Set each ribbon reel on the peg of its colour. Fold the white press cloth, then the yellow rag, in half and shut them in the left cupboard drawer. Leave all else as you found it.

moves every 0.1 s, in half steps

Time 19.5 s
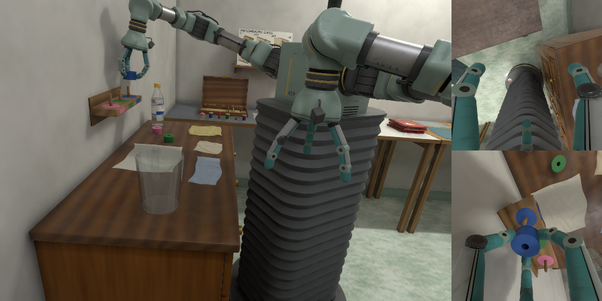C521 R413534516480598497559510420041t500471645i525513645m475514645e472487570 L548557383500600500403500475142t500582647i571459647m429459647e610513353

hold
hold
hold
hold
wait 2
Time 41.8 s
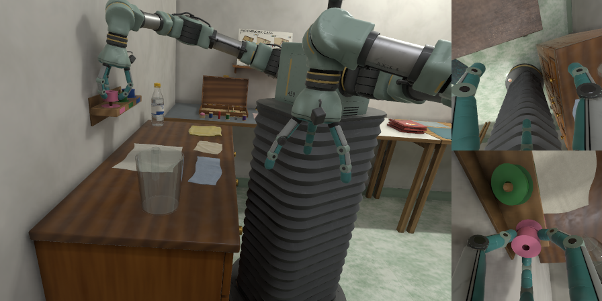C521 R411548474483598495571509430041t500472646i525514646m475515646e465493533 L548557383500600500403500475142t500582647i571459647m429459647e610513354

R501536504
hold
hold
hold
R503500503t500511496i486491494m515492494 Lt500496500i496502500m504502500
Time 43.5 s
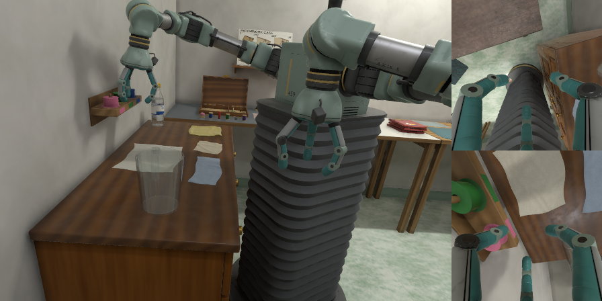C521 R433549470486599497564506423071t500457646i538522646m462522646e466492539 L548557383500600500403500475073t500551647i535479647m465479647e610513354

R576626446500524489500e485570453 Lt500489500i491506500m509506500
R552634451501524487500 Lt500488500i495503500m505503500
R537634458500522489500 Lt500488500i497502500m503502500
R523614472500518492500 Lt500497499i496502499m504502499
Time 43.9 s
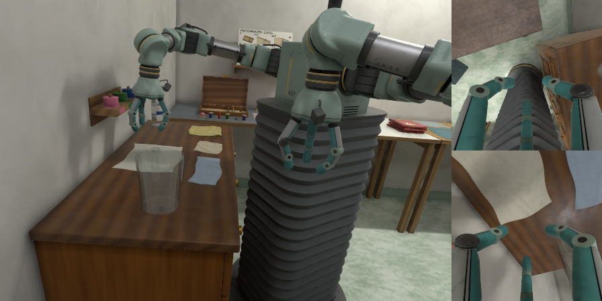C521 R443570462493600499553503416071t500457646i538522646m462522646e463503532 L548557383501600500403501475050t500537647i527485647m473484647e610513353

R516586482499514493500 Lt500491497i486508495m514508495
R508550494 Lt500497499i498501499m502501499
Lt500490498i492505497m508505497
R503506503 Lt500499501i507496502m493496502
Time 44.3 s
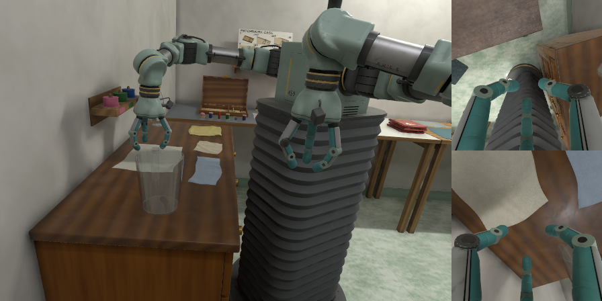C521 R445582459496600499548501412071t500457646i538522646m462522646e463511529 L548557383500600500403501475034t500530645i520489645m480489645e610513353

R503500503500500500500
hold
Lt500501501
B499498496
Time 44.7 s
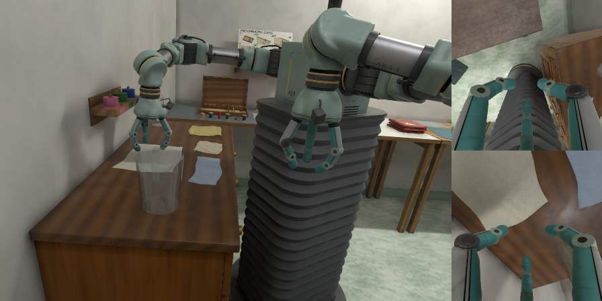C521 R445582459496600499548501412071t500457646i538522646m462522646e463511529 L548557383500600500403500475043t500530646i525485646m475485646e610513354

B497492484
B494484467
R499496510 B491476449
B488470436
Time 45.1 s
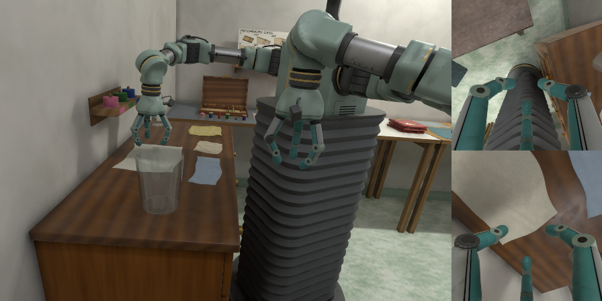C521 R442582475495600500541502409071t500457646i538522646m462522646e465511545 L539558391500600501401500483044t500530647i526485646m474485646e597513358

B486466429
B486465428
B487468431
B488472440
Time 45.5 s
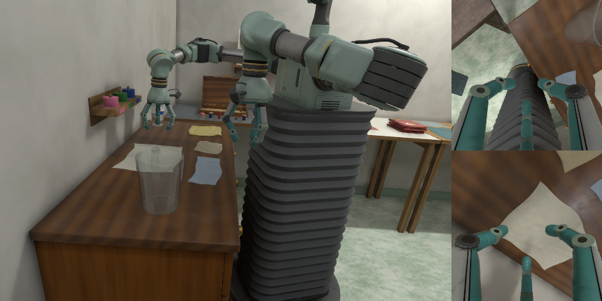C521 R439582521496600500523501403071t500457646i538522646m462522646e475511582 L517557420501600500400501503044t500530647i526485646m474485646e569513373

B491479453
B495486471
hold
hold
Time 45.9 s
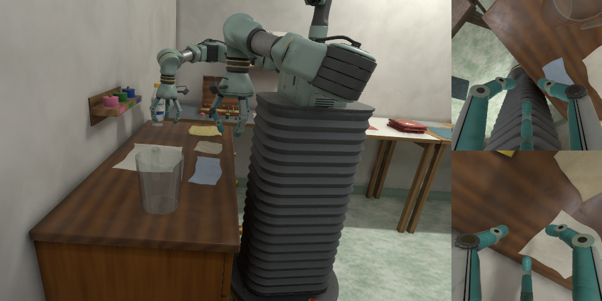C521 R442582541496600500513501401071t500457646i538522646m462522646e482511598 L510557433501600499401501512044t500530647i526485646m474485646e557513382

hold
hold
hold
hold
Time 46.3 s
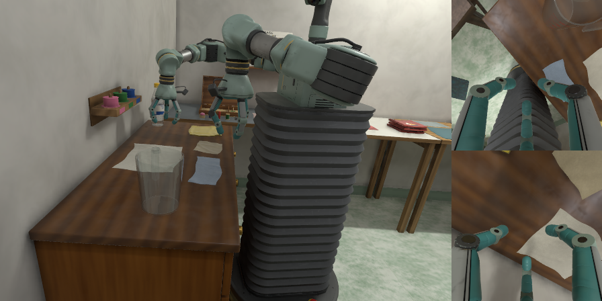C521 R441582539496600501514501401071t500457646i538522646m462522646e482511598 L510558431501600500401501512044t500530647i526485646m474485646e557513382

hold
hold
hold
hold
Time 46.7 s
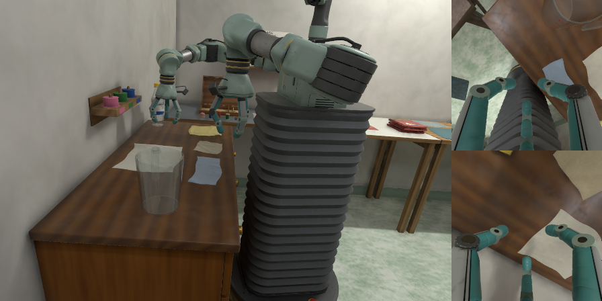C521 R441582540496600501514501401071t500457646i538522646m462522646e482511598 L510557432500600500401500512044t500530647i526485646m474485646e557513382

hold
hold
hold
R501502499t500506500i494497500m506497500 L483506511500486500500
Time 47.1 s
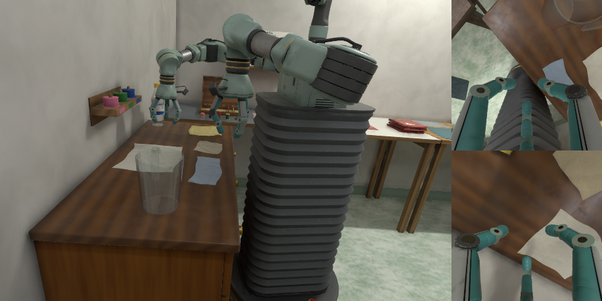C521 R441582540496600501514501401071t500457646i538522646m462522646e482511598 L510557432500600500401500512044t500530647i526485646m474485646e557513382

R500508494500502500500t500512500i490494500m510494500 L462518521500470500500
R499518487499504499500t500512500i490494500m510494500 L436530535500446500500
R496524484499506499500t500502500i497498500m503498500 L421536548499426501500
R494530483500506497500t500507498i490494497m510494497 L414534558499412501500
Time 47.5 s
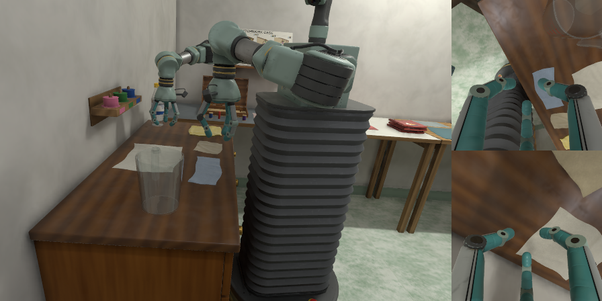C521 R441585537496600500512501401050t500467646i529516646m472516646e482513596 L500562437501600500402501482044t500530647i526485646m474485646e548515385

R494530480500506497500t500502500i498499500m502499500 L415532562499406501500
R496530479500506497500t500508498i492495497m508495497 L414530564499404501500
R496530479499508499500t500499501i502501501m498501501 L412534562499404501500
R497530477499508499500t500503499i495498499m505497499 L401542562500404503500
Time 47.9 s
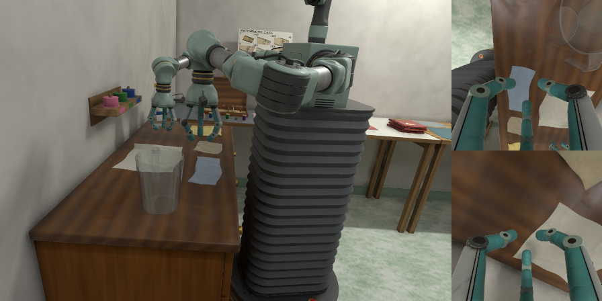C521 R440589534498600501509501400037t500473645i523513645m478513645e481516591 L488567445501600500420500440044t500530647i526485646m474485646e533521394

R496530479499508499500t500497501i503502502m496502502 L391554561500404503500
R496528482499506499500t500498501 L378566556501410501500
R496526482499506499500 L371576552500418500500
R496522484 L368584544499428501500e423550602
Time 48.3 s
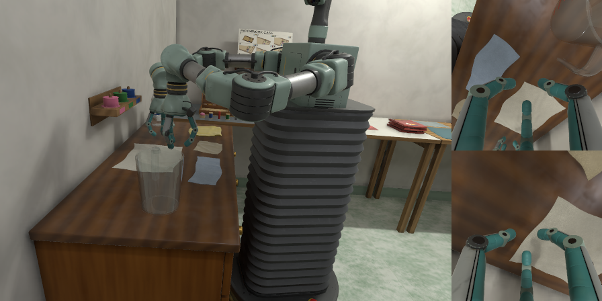C521 R438595531499600500504500400043t500470646i525515646m474514646e480520587 L466578455501600500464501407044t500530647i526485646m474485646e520530407

R497518486500504500500 L370590539499438501500e426538607
R500516489500504500500 L373592534500446503500e432528610
R500514492 L381588528500454503500e436528617
R501520493 L405580521499464504500
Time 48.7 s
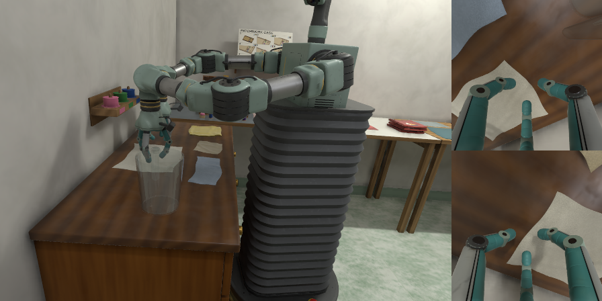C521 R438598528500600500502500400043t500470646i525515646m474515646e480523584 L445593461501600501494501400044t500530647i526485646m474485646e508535424

R501526496500502500500 L434570513499476504500
R503534497 L463560506
R504538499 L483548500e489520537
R503528500500500500500 L496532499500498503500e493510521
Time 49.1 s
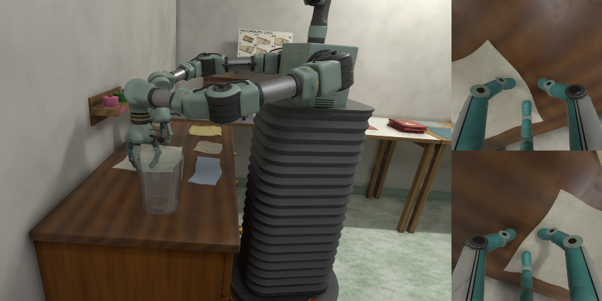C521 R438603528500600500501500400043t500470646i525515646m474515646e480526582 L439603462501600500501500400044t500530647i526485646m474485646e504540435

hold
hold
hold
L501500501
Ri501501501m500501501
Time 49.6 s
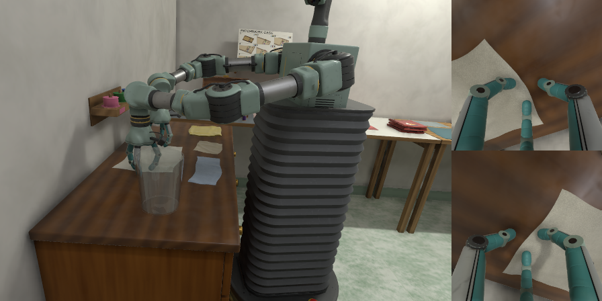C521 R438604528500600500502500400043t500470646i526515646m474514646e480527582 L438605462500600500502500400044t500530647i526485646m474485646e504540435

R503504500t500505500i496498500m504498500 Lt500495500i496502501m504502501
L503500503
R504504499t500505500m504498500 L501500504t500495500i496502500m504502500
R504504499t500505500i497498500m504498500 Lt500495500i495502500m505503500
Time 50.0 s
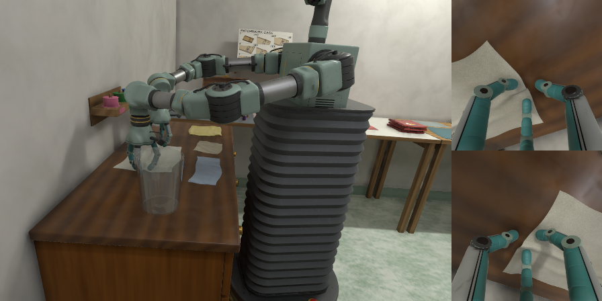C521 R438604527500600500502500400035t500475646i523513646m477513646e480527582 L438604462500600500502500400035t500525647i523487647m477487647e504540436

R504504499t500505500i497498500 L503500506t500495500i495502500m505503500
R503504497t500505500i497499501m503499501 L504500504t500495500i496502500m504502500
R503502497t500505500i497499501m503499501 L504500504t500495500i496503500m505503500
Rt500505500i497499501m503499501 L504500504t500495500i496503500m505503500
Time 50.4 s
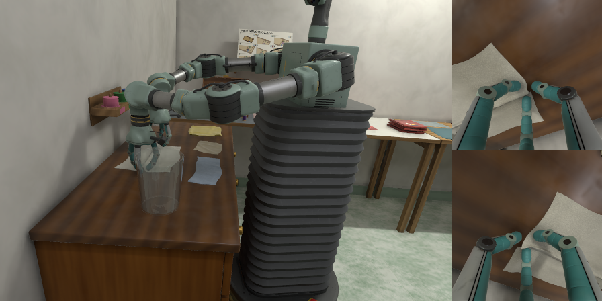C521 R438604527500600500502500400024t500482646i519510646m481510646e480527581 L438605463500600500502500400022t500518647i517490647m483491647e504540436

R504504496t500505500i496498500m504498500 Lt500495500i496502500
Rt500505500i496498500m504498500 L504500504t500495500i496502500m504503500
R504504496t500505500i496498500m504498500 L504500504t500495500i496502500m504502500
Rt500505500m504498500 L503500506t500495500i496502500m504502500
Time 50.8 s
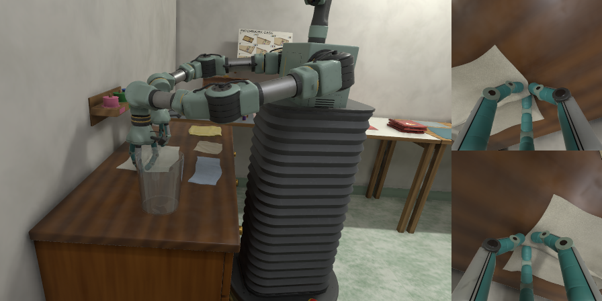C521 R438604526500600500502500400013t500489646i514508646m486508646e480527580 L438605464499600500502500400010t500511647i512493646m488493647e504540436

R504504496t500505500i497498500m504498500 Lt500495500i496502500m504502500
Rt500505500i497498500 L501500504t500495500i496502500m504502500
R503494497t500504500i497499500m503498500 L503490503t500495500i496502500m504502500
R504478499t500504501i497499501m503498501 L503474503t500494500i495502500m505503500
